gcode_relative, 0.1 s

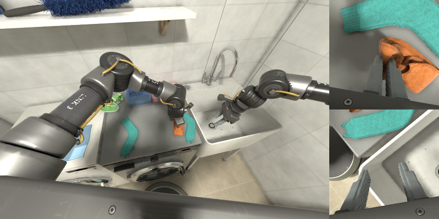R 498 -249 441, 5 34 -94, 99 -15 0, 44. L 535 -42 370, 37 -11 -92, -87 -38 -31, 7. Base. Head 5 50. Camera 127 7 947, 64 6 -77, 9 -100 0

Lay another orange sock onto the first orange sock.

T2 G91 G1 X-4.5 Y-0.5 Z-0.8 A0.7 B-1.9 C-2.1 S6.8
